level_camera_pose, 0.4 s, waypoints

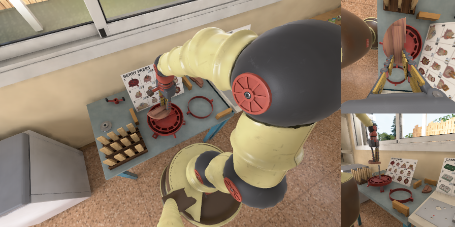R -24 649 405, -1 100 0, -59 -1 81, 25. Base. Camera 1703, 0 88 47, 100 0 0
R494662351499600500441499581025 B500500500

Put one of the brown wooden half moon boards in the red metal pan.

R504683349500600500453500588000
